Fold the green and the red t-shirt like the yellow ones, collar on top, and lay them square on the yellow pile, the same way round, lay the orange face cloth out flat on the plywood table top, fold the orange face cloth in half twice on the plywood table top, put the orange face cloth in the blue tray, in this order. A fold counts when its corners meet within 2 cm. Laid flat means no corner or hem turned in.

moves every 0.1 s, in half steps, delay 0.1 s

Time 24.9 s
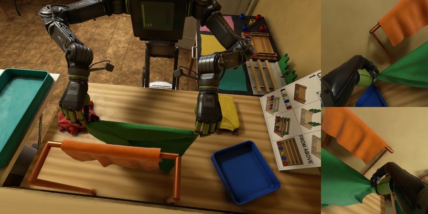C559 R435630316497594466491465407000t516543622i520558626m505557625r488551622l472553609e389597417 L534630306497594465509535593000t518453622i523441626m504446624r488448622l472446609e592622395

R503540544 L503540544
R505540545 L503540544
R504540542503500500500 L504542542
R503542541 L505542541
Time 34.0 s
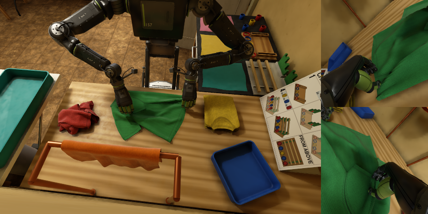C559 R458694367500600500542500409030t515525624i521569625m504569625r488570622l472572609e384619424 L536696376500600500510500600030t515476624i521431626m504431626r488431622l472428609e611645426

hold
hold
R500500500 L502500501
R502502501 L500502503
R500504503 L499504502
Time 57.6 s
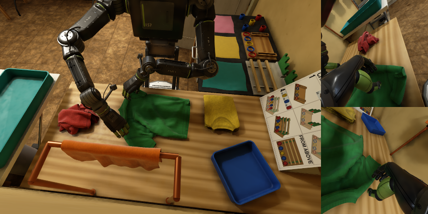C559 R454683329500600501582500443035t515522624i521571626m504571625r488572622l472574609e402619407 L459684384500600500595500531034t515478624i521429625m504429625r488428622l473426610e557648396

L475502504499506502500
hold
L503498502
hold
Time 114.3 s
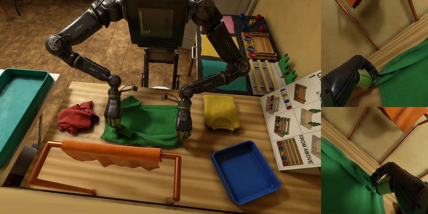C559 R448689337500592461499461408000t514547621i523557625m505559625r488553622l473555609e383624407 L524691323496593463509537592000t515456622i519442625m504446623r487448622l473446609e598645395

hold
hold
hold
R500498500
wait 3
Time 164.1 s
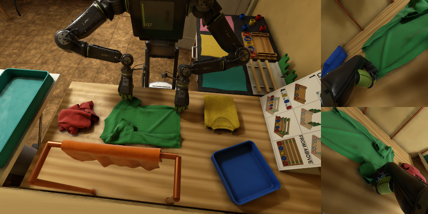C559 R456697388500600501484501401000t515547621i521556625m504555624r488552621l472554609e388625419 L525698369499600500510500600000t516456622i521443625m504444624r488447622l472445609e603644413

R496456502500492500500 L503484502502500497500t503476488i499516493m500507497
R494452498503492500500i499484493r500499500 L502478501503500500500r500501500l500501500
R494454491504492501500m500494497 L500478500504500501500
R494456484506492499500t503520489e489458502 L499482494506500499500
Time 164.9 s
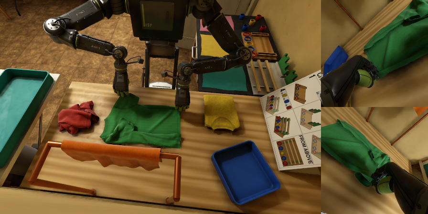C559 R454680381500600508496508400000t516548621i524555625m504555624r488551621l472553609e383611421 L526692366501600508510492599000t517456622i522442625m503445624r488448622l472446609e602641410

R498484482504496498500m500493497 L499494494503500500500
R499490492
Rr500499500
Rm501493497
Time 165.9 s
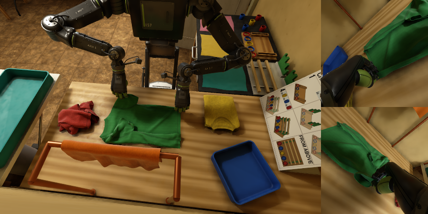C559 R454678378501600509498509400000t515548621i522555625m504554624r488550621l472552609e382609422 L526692366501600509510491599000t517456622i522442625m503446624r488448622l472446609e601641409

hold
hold
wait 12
R499490494502500501500 L500492497502500501500
R496482485 L500488493
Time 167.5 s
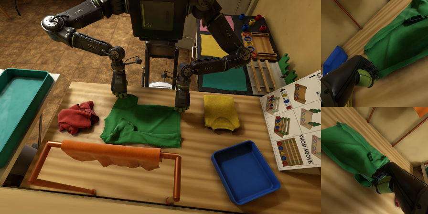C559 R454678378500600510498510401000t515548621i522556625m504554624r488550621l472552609e383609421 L526691365501600510510490599000t517456622i522442625m503446624r488448622l472446609e601640409

R493474475502498501500t504520489i498483493 L501486488503500500500
R493470468503498500500 L499482484504500501500
R495468462504498501500 L497482483504500501500
R495472459504498501500 L500484480506500499500
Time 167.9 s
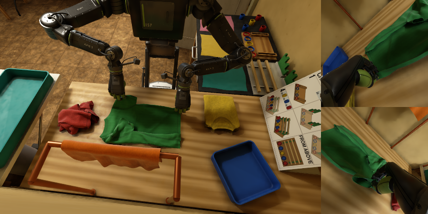C559 R452672371500599512499512401000t515548621i521555625m504555625r488550621l472552609e383605420 L525688362501599512509487599000t517456622i522442625m503446624r488448622l472446609e600639407

R496476458504498501500e512478487 L502486480506500499500e494496491
R494480457506498499500 L500488480506500499500e490488486
R494486457506498499500 L498492479506500499500
R495494455506498502500 L498496479507500500500
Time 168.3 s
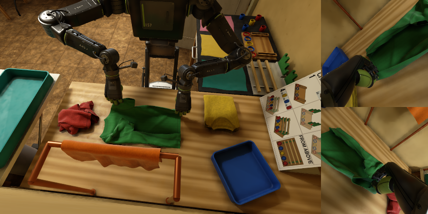C559 R451668361500599517501517401000t515548621i521555625m504555625r488550621l472552609e386602417 L525686357502599517509483598000t517456622i522442625m503446624r488448622l472446609e598636404

R494504454506498502500 L498500482507500500500
R494508454507498500500l500499500 L497500480507500500500
R494512457507496500500 L497500480507500500500
R496514458507496500500 L498502482506500499500
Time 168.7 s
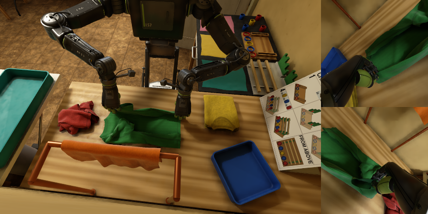C559 R449670351499597523503523403000t514548621i521556626m504555625r488550621l472552609e391603413 L525686353502597523509477597000t517456622i522442625m503446624r488448622l472446609e595636401

R497518459507498500500 L497504483506500499500
R496522460507498500500 L499506484508500499500
R495524462506500499500 L502506484508500499500
R494526464504500501500 L500508486507500500500
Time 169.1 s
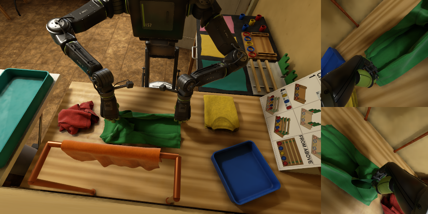C559 R448675342499596529504529404000t514548621i521556626m504555625r488550621l472551609e397606408 L524688349503596529509471595000t517456622i522442625m503446624r488448622l472446609e591636399

R494530467504500501500 L498512486507500500500
R497536470504500501500 L498514486508500499500
R495538472504500501500e538520478 L498514489508500499500
R496538478504500501500 L500514490506500499500
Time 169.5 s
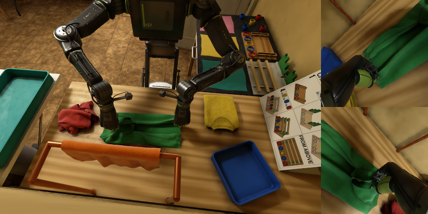C559 R447683335498594533504533406000t514548621i521556626m504555625r488550621l472551609e404611403 L524691346503594535509465593000t517456622i522442625m503446624r488448622l472446609e588636397

R497530483 L500510493504500501500
R499524492 L500508497503500500500
R500510497500500500500 L500502500501500498500
L499498502
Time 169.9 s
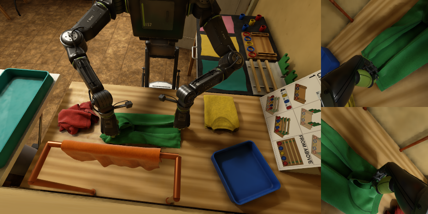C559 R447689332498594534504534406000t514548621i521556626m504555625r488550621l472551609e407614402 L524693344504593538509462592000t517456622i522442625m503446624r488448622l472446609e586637396

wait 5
R502496501
hold
R500496503
hold
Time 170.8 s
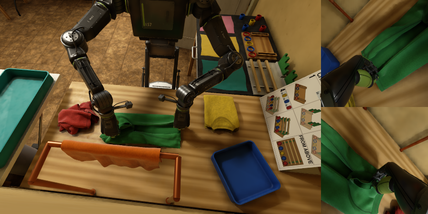C559 R447689332498594534504534406000t514548621i521556626m504555625r488550621l472551609e408614402 L524693344504593538509462592000t517456622i522442625m503446624r488448622l472446609e585636396

hold
R500500500497500500500 L501498498499500502500
R498502499 L500500493496500502500
R498506499494500501500 L498502489494500501500
R500506497491500499500 L497504488493500500500
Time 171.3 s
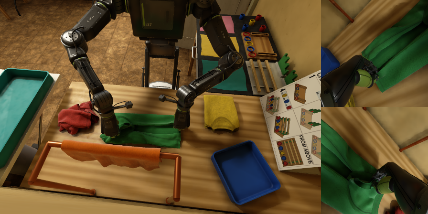C559 R447689331498595533504533406000t514548621i521556626m504555625r488550621l472551609e407614402 L524694343503593536509464593000t517456622i522442625m503446624r488448622l472446609e585637396

R501506498491500499500 L497502488493500500500
R498504499 L499500492493500500500
hold
R502498501
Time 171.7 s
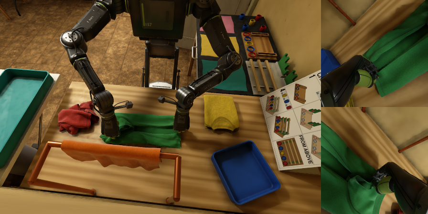C559 R447691330498596528504528404000t514548621i521556626m504555625r488550621l472551609e406615402 L523694340503595531509469594000t517456622i522442625m503446624r488448622l472446609e585637396

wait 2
L499498502
Rt504519490l500501500 Li498516493
Rt503509495i500490495m501497498r500504501l500505500 Lt500487494i498510496m501501499r500496500l500496500
Rt501492502i500502499m500505500r500507500l500510500 Lt499504500i498500499m501494501r500492500l499491500
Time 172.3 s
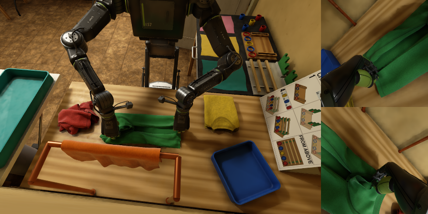C559 R447691330498596528504528404000t514548621i521556626m504555625r488550621l472552609e407615402 L523695340503595531509469595000t517456622i523442625m503446624r488448622l472446609e585637396

Rt501481504i500509500m500510501r500512500l500513500 Lt498515502i499493500m500490501r500488500l500491500
Rt501478504i500510500m500510501r500509500l500509500 Lt499517502i499492500m500490501r500489500l500493500
Rt501483502r500508500l500508500 Lt499515502i500492501l501493500
Rt500494500i500503500r500506500 Lt500506501i500497501m500498501
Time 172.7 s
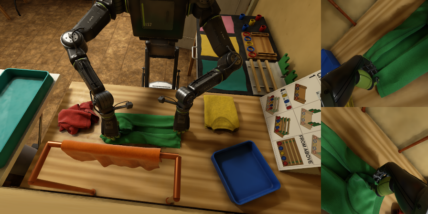C559 R447691330498596528504528404019t515531624i521564625m504564625r488561622l472564609e407615402 L523695340503595531509469595018t515469624i521436625m504435625r488436622l472436609e585637396

Rr500504500 Lt500501500m501500500
Lm500501500
Rt500501500
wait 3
R499496494491500499500 L501496496494500501500
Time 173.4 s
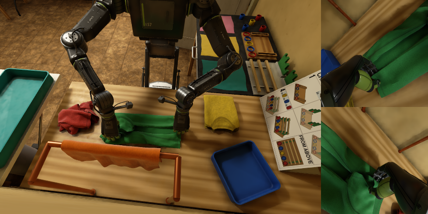C559 R447691330498596528504528404023t515528624i521566625m504566626r488566622l472568609e407615402 L523694340503595531509469595022t515472624i521434626m504435625r488434622l473432609e585637396

R498494486484498498500 L500494486486500502500
R496486478477494498500 L500486480476500503500
R494476471472490497500 L496474478470504503500
R490460476475484497500 L490456483473514503500
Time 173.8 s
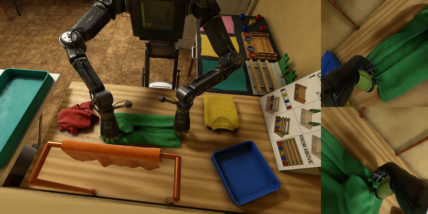C559 R446689325499599515508515401023t515528624i521566625m504566626r488566622l472568609e403615404 L523693336501598519510481598022t515472624i521434626m504435625r488434622l473432609e587637398

R486450482482482497500 L485442490479522502500m500499500
R480454486488482499500 L478440499486528502500
R477464491491482499500t500499500i500501500m500501500r500502500l500501500 L476448510490532503500t500501501i500499500m500498500r500499500l500498500
R475470494494482498500 L473452513493534503500
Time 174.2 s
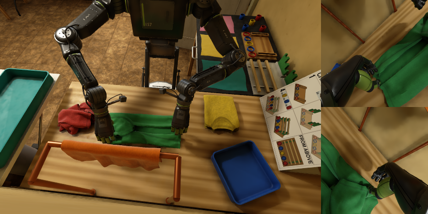C559 R443680321499600503521503402023t515528624i521566625m504566626r488566622l472568609e398612407 L519682334501600505528495596023t515472624i521434626m504434626r488434622l473432609e590634398

R471472496497482498500t500497500i500502500m500502500r500503500l500503500e487488508 L470456518496534502500t500502500i500498500m500498500r500498500l500498500e505480493
R470476498498484499500 L467462526496534502500r500498500e503478492
R468482500498486499500t500497500i500503500m500503500r500502500l501503500 L468468531498534503500t500503500i500497500m500498500r500497500l500498500
R469488502498486499500 L467474536499534502500t500502500m500498500l500498500
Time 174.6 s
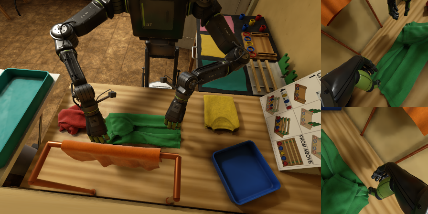C559 R436675319500600500533500406027t515525624i521568625m504568626r487569622l472571609e395611409 L512673338500600500552499586027t515474624i521432626m504432626r488432622l473430609e592630397

R468492504500488500500t500498500i500502500m500502500r500502500l500502500 L466478537500532500500t500503500m500498500r500498500l500497500
R475494504500492500500 L471484533500528500500
R482496504500494500500i500501500 L481490526500520500500t500501500l500499500
R492498504 L491494516
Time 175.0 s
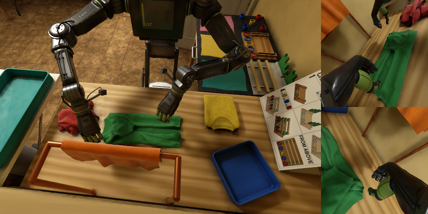C559 R430674320500600500541500409032t515524624i521570625m504570626r487571622l472573609e393612411 L506669345500600500569500572032t515477624i521430626m504430626r487429622l473427609e591629396

R498498503 L499498509502502501500
hold
L502498501
hold
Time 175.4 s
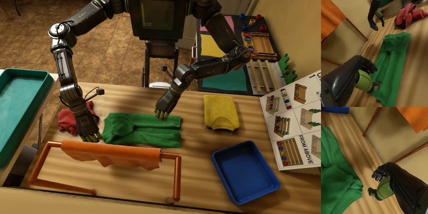C559 R429674320500600500541500409032t515523624i521570625m504570626r487571622l472573609e393612412 L505669346500600501571500570032t515477625i521430626m504430626r487429622l473427609e591629396

hold
B503500500
B513500500
B525500500
